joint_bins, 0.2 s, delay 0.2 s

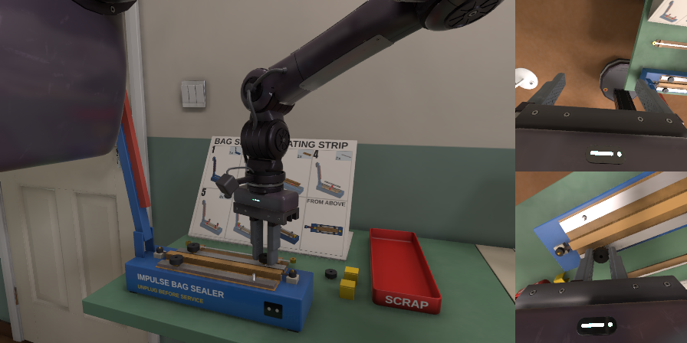R joints 94 44 -118 116 -67 -7 -1, 389 -175 86, 0 0 -100, 33 94 0, 23. L joints 139 44 -131 97 -83 32 132, 493 288 347, 0 0 -100, 0 -100 0, 110. Torso joints 778. Base. Camera -130 -349 341, 92 33 -18, 34 -94 0

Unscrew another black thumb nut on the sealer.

132 124 119 127 135 128 49 43 126 129 128 130 130 126 129 255 132 128 128 128
